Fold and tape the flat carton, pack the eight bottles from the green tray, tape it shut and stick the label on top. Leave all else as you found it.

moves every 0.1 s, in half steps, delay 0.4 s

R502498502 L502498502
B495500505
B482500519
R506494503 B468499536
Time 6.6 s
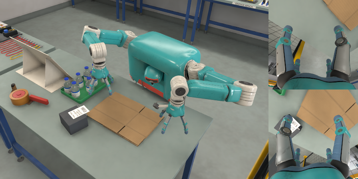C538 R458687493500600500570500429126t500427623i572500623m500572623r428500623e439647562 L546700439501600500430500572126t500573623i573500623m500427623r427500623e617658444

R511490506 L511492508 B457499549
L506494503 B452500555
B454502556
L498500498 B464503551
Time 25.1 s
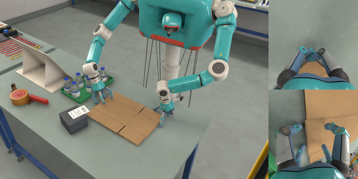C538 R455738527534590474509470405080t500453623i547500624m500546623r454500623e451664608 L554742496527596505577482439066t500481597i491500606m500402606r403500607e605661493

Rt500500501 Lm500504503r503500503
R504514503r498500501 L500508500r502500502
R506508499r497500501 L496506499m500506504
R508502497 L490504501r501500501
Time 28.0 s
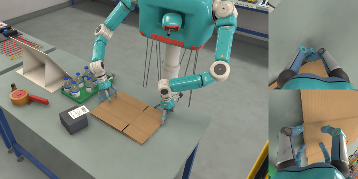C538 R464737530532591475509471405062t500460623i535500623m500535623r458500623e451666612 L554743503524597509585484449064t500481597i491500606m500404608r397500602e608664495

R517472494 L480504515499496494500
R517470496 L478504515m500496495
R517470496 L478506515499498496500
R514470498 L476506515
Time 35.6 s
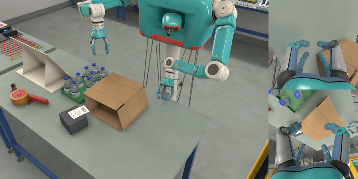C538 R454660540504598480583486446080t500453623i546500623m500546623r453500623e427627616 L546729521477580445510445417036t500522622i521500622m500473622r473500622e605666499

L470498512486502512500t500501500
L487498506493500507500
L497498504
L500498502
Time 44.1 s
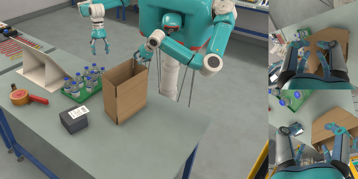C538 R454660540504598480583486446080t500453623i546500623m500546623r453500623e427627616 L510670539465582545591540497035t500525622i524500622m500477622r476500622e591650490

hold
hold
Lt500521500i491500501m500509501r509500501
Lt500531500
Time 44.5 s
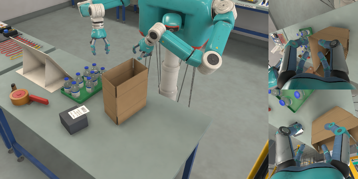C538 R454660540504598480583486446080t500453623i546500623m500546623r453500623e427627616 L509664539465582545591540497041t500527623i527500623m500473623r473500623e589647488

Lt500522501i491500501m500509501r509500501
Lt500511502i491500501m500509501r509500501
Lt500506501i490500499m500510499r509500500
Lt500507501i489500498m500511498r511500499
Lt500509500r508500498
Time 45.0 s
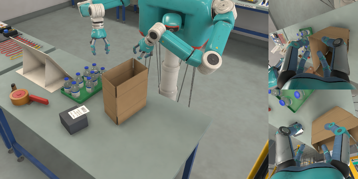C538 R454660540504598480583486446080t500453623i546500623m500546623r453500623e427627616 L509664539465582545591540497048t500538624i524500624m500476624r476500624e589647488

Lt500509500
Lt500509498
Lt500509497
Lt500506498
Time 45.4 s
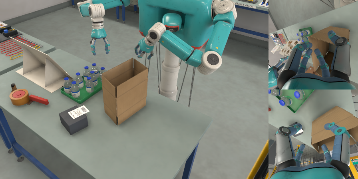C538 R454660540504598480583486446080t500453623i546500623m500546623r453500623e427627616 L509664539465582545591540497056t500558625i511500624m500489624r488500625e589647488

hold
Rt500510500i492500500m500510500r509500500
Rt500520502i488500502m500509501r512500502
Rt500512505i492500503m500518498r508500503
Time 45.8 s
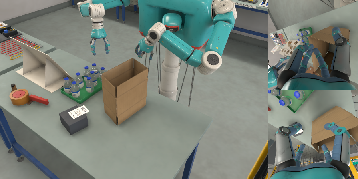C538 R454660540504598480583486446080t500453623i546500623m500546623r453500623e427627616 L509664539465582545591540497065t500570624i508500624m500492624r492500624e589647488

Rt500513504i492500503m500520496r508500503
Rt500518500i492500503m500519495r508500503
Rt500523496i491500502m500515495r509500501
Rt500518496i489500501m500511497r512500501
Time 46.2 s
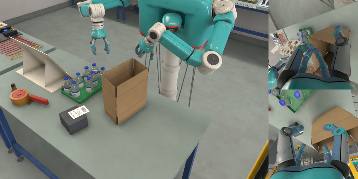C538 R454660540504598480583486446077t500462624i541500624m500553623r459500624e427627616 L509664539465582545591540497069t500573623i508500624m500492624r492500624e589647488

Ri487500499m500508497r513500499
Ri486500498m500507498r514500498
Ri485500497m500507497r515500496
Ri486500496m500506497r514500496
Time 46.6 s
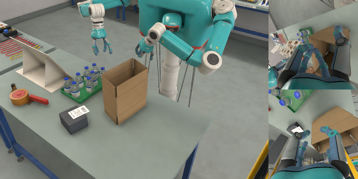C538 R454660540504598480583486446079t500480627i533500627m500572620r467500627e427627616 L509664539465582545591540497069t500573623i508500624m500492624r492500624e589647488

Ri490500497m500506497
Rm500506497
R501496494498494502500m500505497 L502496502498498500500
R502494456490470513500 L500492500490482497500
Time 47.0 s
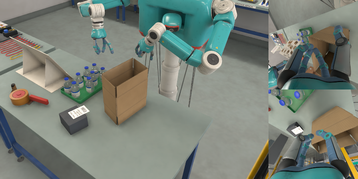C538 R454660540504598480583486446077t500493623i517500626m500584616r484500626e427627616 L509664539465582545591540497069t500573623i508500624m500492624r492500624e589647488

R504494416484442526500 L500490498480464495500
R503492395481430534500 L498488498477454495500
R503492393483428536500 L498486498474454496500
R503492393484428540500 L498486500474454500500
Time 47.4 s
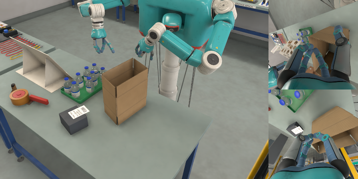C538 R454660540504598480584486447084t500493623i509500624m500591612r491500624e427627616 L509664539465582545592540497069t500573623i508500624m500492624r492500624e589647488

R503492395486432542500 L498488502475452503500
R503492395488432545500 L498488500477452505500
R503492393489432547500 L498488500477454507500e455472516
R503492393491434549500 L498488500479454509500e454452510
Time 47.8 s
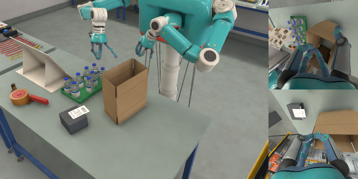C538 R454659518495594468600503494085t500493623i509500624m500592611r491500624e430625601 L509662537458589519590538519069t500573623i508500624m500492624r492500624e584642488

R502492397493438551500 L498488500478456511500e452440509
R502492399495442552500 L498490500478458513500e451438515
R503492409497450548500 L498490500480462513500e453440522
R502494442499466534500 L498492500486474510500e468456516
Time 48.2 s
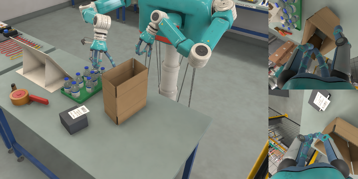C538 R454658497486589456588532536086t500493623i509500624m500592611r491500624e437622586 L508660536454588490580546539069t500573623i508500624m500492624r492500624e575638491

R502496474500484516500 L500496500495488505500e485474508
hold
L502498502500500500500
R500498502498500500500
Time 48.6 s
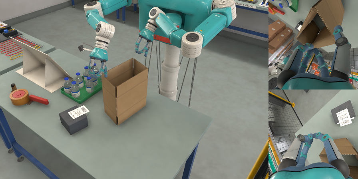C538 R454656475476580444546560566086t500493624i509500624m500592611r491500624e446617572 L507658535455580461560560553069t500573623i508500624m500492624r492500624e565625494

hold
hold
R504524503 L500524500e501488496
R505552505 L499550496e501478492
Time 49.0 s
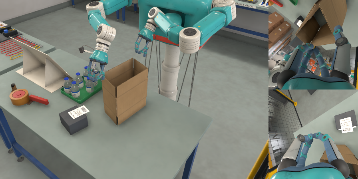C538 R454656469474577442531564570086t500493624i509500624m500592611r491500624e448616570 L507658534455577454553564555069t500573623i508500624m500492624r492500624e563621495

R505562507 L497560490e501484496
R505556507 L496556487e505502497
R512536512 L492538487
R520516519 L488518484
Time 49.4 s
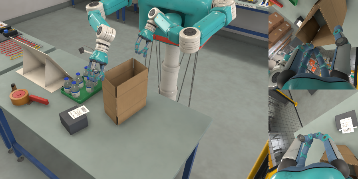C538 R454658469474577441531564570086t500493624i509500624m500592611r491500624e448617570 L507660534455577454553564555069t500573623i508500624m500492624r492500624e563620495

R521504523 L482504481
R523500525 L479500479
R523498525 L479500477
R523502523 L479502477t500503499
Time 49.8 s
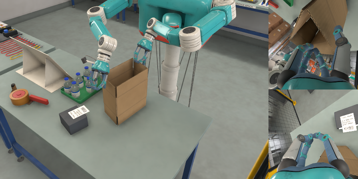C538 R456670470474577441531564570086t500493624i509500624m500592611r491500624e449624571 L505672531456577454553564555069t500573623i508500624m500492624r492500624e564620494

R523506523m500504497 L479506477
R525512524m500507495 L477510475t500497502
R523520521m500511492 L479518475t500489506
R521526521m500515489 L481524477t500483509e504522503
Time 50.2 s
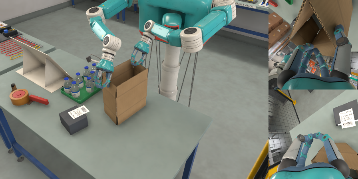C538 R460671475474576441531565570083t500493624i509500624m500590613r491500624e447625574 L501673527456577455554564556072t500576622i508500624m500492624r492500624e565620493

R518534519m500516489 L485530480t500479510
R516540516m500517488 L487534480t500479509
R513538510m500517487 L488534484t500486506
R507534507498502500500m500514488 L491532489496500501500t500496501
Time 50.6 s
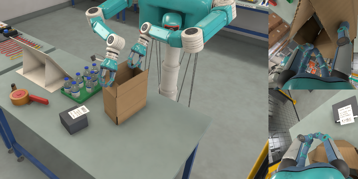C538 R465673479474576441530565570075t500493624i509500624m500582618r491500624e446626575 L497675523456578456554562556079t500583618i508500624m500492624r492500624e566620492

R503530505496502501500m500510491 L495532493500500498500t500511494
R500522502492500503500m500503497 L495532495507500495500t500510493
R494520497489500505500m500497502 L496534497509500491500t500516490
R491520495489500505500 L498532500510500489500t500525485
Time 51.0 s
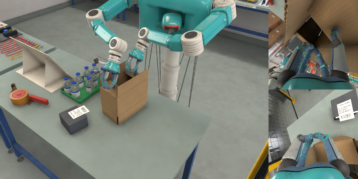C538 R467679482474577441531564570083t500493624i509500624m500590613r491500624e446630576 L494681520456578455554563556061t500566627i508500624m500492624r492500624e567625493

R489518492489500507500 L501532504510502489500t500520489
R485516490489500507500 L505530507512502490500t500507497
R482516485491500505500 L509528511511500491500t500492506e499510504
R480512483491500505500 L509524511507500493500t500486509
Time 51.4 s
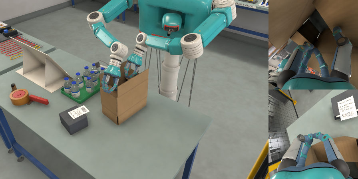C538 R467685482473574438530568567092t500493624i509500624m500599606r491500624e447634578 L493688518460582458557558559066t500571622i508500624m500492624r492500624e567628494

R484506488 L507514509t500485508
Lt500485506
Lt500494502
Rm500499501 Lt500508497
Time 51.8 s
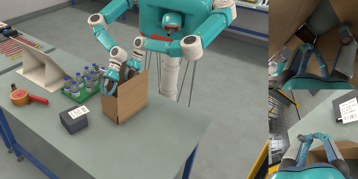C538 R465689480470569434528572563091t500493624i509500624m500598607r491500624e448637579 L493695519466587465561549563076t500581619i508500624m500492624r492500624e567631495

Rm500498501 Lt500524489
R502496502500500500500m500497502 L500494500t500530484
R514484512504500499500 L498474498495500507500t500527483
R525468522511500495500 L496452497486500514500t500523482
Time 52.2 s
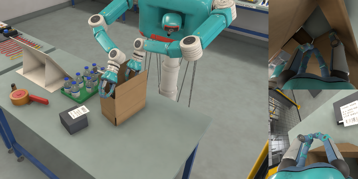C538 R463690478469567433527574561089t500493624i509500624m500596608r491500624e448638578 L494697519468588466562547563057t500561628i508500624m500492624r492500624e567631495

R525458520513500494500m500498501 L500438502481500518500t500513489
R516448512515500494500m500497502 L505430507481500518500t500498502
R507426505511500495500m500497502 L507412507488500510500t500483512e495456489
R504402501505498497500 L505394505495500505500t500480514e496440485
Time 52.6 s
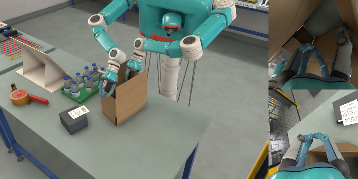C538 R464689479470569434528573563087t500493624i509500624m500594609r491500624e448637578 L494695519465587465561549562081t500586616i508500624m500492624r492500624e567631495

R501392508501498494500 L506390501501500504500t500483510e505440480
R499404522498500488500 L511404493512504504500e522452473
R498442556497500467500 L520440473531510506500t500496501
R499480591495500449500 L531480452551516513500
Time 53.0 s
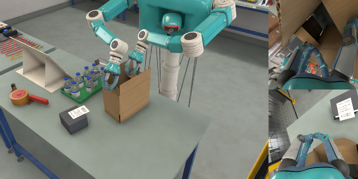C538 R467678482473576441531565569085t500493624i509500624m500591611r491500624e446630577 L494680519456578455554563555085t500590614i508500624m500492624r492500624e567624493

R499506611497500437500 L537506441563518515500
R498514617500500431500 L539512441565520513500t500501500
R499518623504498430500 L539514439567522509500
R499520623508498430500 L539516439568522508500
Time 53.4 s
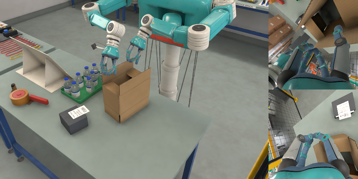C538 R467659488483578440539561569084t500493624i509500624m500590612r491500624e439621582 L496661517452580465554559560068t500573623i508500624m500492624r492500624e573614485

R498520615511498433500 L535514440564520507500
R498516601512496441500 L532512448558518504500
R499510566508496461500 L521508467540514504500
R499504532505498480500 L510502489518508503500
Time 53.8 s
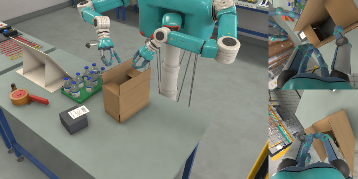C538 R468662513522577440563536569084t500493624i509500624m500590612r491500624e428627612 L504664505443581513560530574069t500574623i508500624m500492624r492500624e602623474

L504498501506504501500
R501498504
L502498502
hold
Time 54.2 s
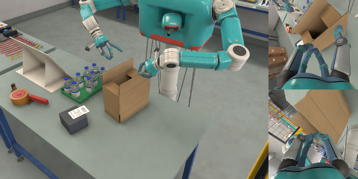C538 R468665533553565446570503572084t500493624i509500624m500590612r491500624e427629634 L510666495444566551569501573069t500574623i508500624m500492624r492500624e612633475

hold
hold
R508518501 L499520508
R516538500500502500500 L498540514
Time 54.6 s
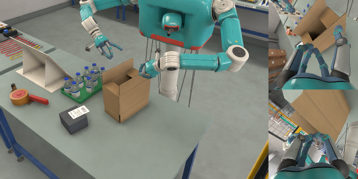C538 R468665535555565447570500572084t500493624i509500624m500590612r491500624e427629635 L511666494445564554570500572069t500574623i508500624m500492624r492500624e611634476

R520548501 L497550518
R518546501 L497546518500502500500
R518542501500502500500 L497544518
R518538499 L496540518
R519524493 L491526519
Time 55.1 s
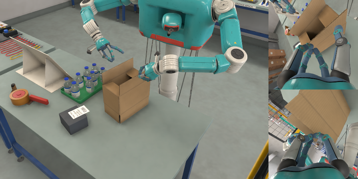C538 R470671534554565447570500571084t500493624i509500624m500590612r491500624e428632635 L510672496445564554570500572069t500574623i508500624m500492624r492500624e611636477

R522512485 L485512522
R525502479 L481502524
R525498479 L476498525
R525498479 L476498525
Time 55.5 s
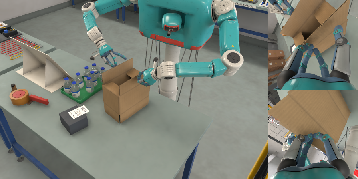C538 R474681534554565446571500571084t500493624i509500624m500590612r491500624e430637634 L509682500446564554571499571069t500574623i508500624m500492624r492500624e610642479

R526500475 L476500527m500503499
R528502474500500500500t500500499 L475504531498502500500m500503499
R530506476502500502500 L473506533496502497500m500504498
R527512478505500507500 L475510533495502495500m500505498
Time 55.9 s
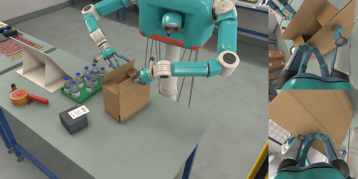C538 R479682530554565446571500571084t500493624i509500624m500590612r494500623e431640629 L505683504446564554570500571069t500574623i506500623m500492624r492500624e606643481

R527518478507500507500i496500499 L475516531493502493500e465488503
R523522479509500507500t500501500i495500499 L480522527493500491500m500503499r502500500e465490505
R518526484509500509500 L483526524491500491500m500504499r503500500
R514530488509500509500i498500500 L485530520493500491500r503500501
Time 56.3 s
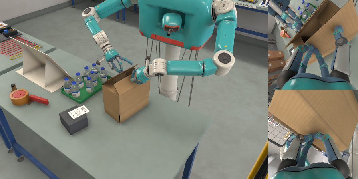C538 R483683525552567447571500570084t500492623i509500623m500590612r492500624e432642623 L501685508447567553570500571068t500574623i507500623m500492623r492500623e601643482

R511530491507500507500i500500501 L487532518493500491500m500505499r502500501
R509520495i502500501 L494524511m500503499r500500501
Lm500502498r498500500
R502506502502500500500i503500500 Lm500502498r496500500
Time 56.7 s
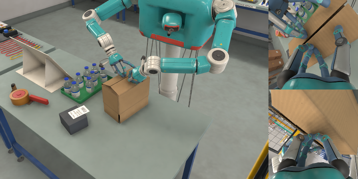C538 R487687522548572451571500570085t500492623i506500623m500590612r492500624e434644615 L497688512451572548570500571068t500574623i508500624m500493623r494500623e595641482

Ri504500500 Lm500502499r493500500
R499502504500500498500t500493500i518500500m500478511r491500500 L504502501502502500500t500491502i512500501m500489501r474500502
R490480513493500493500t500479499i530500499m500440511r478500499 L511480491507502507500t500478501i542500500m500459500r440500497
R478454525488500488500t500474500i542500499m500450509r471500500 L525456477512500512500t500482500i544500499m500456498r433500495
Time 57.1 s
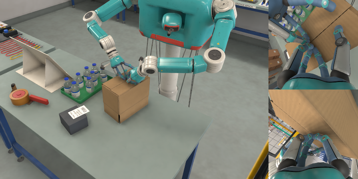C538 R488691520546575453571501570085t500492624i505500623m500590612r492500624e435645612 L496692514453575546570500571070t500574623i508500624m500491624r496500623e592641484

R467430536488500486500t500479499i542500499r470500499 L537434467514500512500t500488499i544500496m500468498r440500492
R460418539491502489500i533500497r481500499 L544424462509502511500i524500495r459500491
R462430537505514491500t500496500i506500501r494500500 L536432475488518514500t500498499i506500499m500496499r485500497
R471452532521526493500i491500503r501500500 L525452493466534515500i497500501r511500505
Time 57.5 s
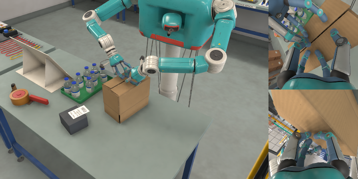C538 R487687522548572450571501570063t500479624i516500620m500555624r482500622e434644614 L497688513451572549571500570075t500559625i527500625m500470626r476500622e593641483

R476472525531536494500i486500504r503500501 L515472508453548518500i495500502r515500507
R477484521537544495500 L510484514445558517500r515500506e481460489
R481490520537546497500 L510490518443562514500r509500503e477458491
R481490520535550499500r501500500 L510490518446564513500i499500500e473460494
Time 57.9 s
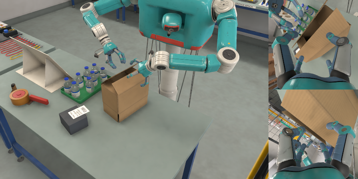C538 R479673529550568447576495565060t500463623i549500620m500537623r460500623e429636626 L504674506449569552577509564090t500552623i556500622m500449623r431500617e604638478

R481490520530552500500 L509490519450566509500e470462498
R481488520528552500500 L509490519452568507500
R481490520528554500500 L507490519455570504500
R481490518526556502500 L507490519455574502500
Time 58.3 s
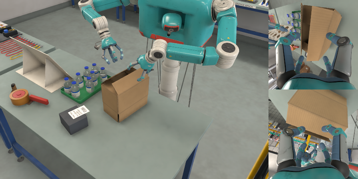C538 R474670534535581452592479533060t500463623i538500623m500537623r463500623e427629627 L507672509460582541592537515090t500552623i552500623m500449623r447500623e600629476

R483490518522556503500 L507490519460576498500
R483490520520556505500 L509490519462576495500
R481490520517556506500 L509492519467576493500
R481490520515558508500 L509492519469578490500
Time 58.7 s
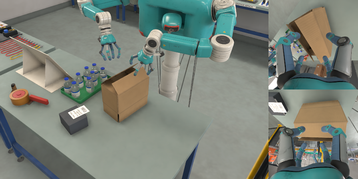C538 R469669538517590460597477489060t500463623i537500623m500537623r463500623e426625624 L509670512474593527581536455090t500552623i552500623m500449623r448500623e593621476

R483490518513556508500 L510492518474574486500
R486492516509550507500 L508492515478566487500e463470519
R490494511505532507500 L505494511487544490500e474480514
R495496505503516505500 L503496506495522495500e489492507
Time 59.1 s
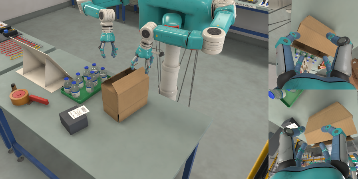C538 R464667542499595470583485447060t500463623i537500623m500537623r463500623e426622620 L511669516489599512541515410090t500552623i552500623m500449623r448500623e584614479

R500498502
hold
hold
hold
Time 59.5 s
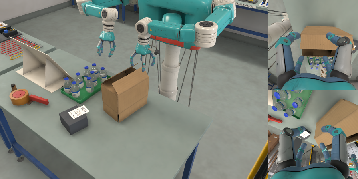C538 R461666545486597478565492424060t500463623i537500623m500537623r463500623e426622616 L513668518500600501503501400090t500552623i552500623m500449623r448500623e576608483

hold
B500500506
B500500517
B500500531
B501501542
R502496500 L504496501 B501502551
